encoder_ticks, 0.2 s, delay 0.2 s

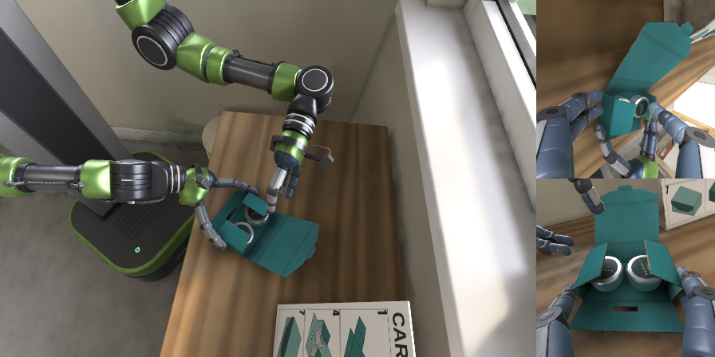R joints -37 -4 88 36 -20 71, 542 78 765, 86 9 -50, 10 -99 0, 126, tips 0 -74 145, 12 73 146, -12 74 146. L joints 13 18 75 76 -92 88, 606 149 820, 16 -56 -81, 11 -81 58, 63, tips 0 41 145, 12 -39 147, -12 -39 147. Torso joints 588. Base. Camera 734 -75 1380, -27 39 -88, 82 58 0
1625,1999,3049,2458,1817,2857,126,0,-74,145,12,73,146,-12,74,146,2195,2249,2899,2909,1001,3049,63,0,41,145,12,-39,147,-12,-39,147,588,0,0,2048

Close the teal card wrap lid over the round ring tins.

1625,1999,3048,2458,1817,2857,121,0,-71,146,12,67,147,-12,69,147,2195,2352,2693,3052,1159,2870,65,0,42,145,12,-41,147,-12,-40,147,587,0,0,2048
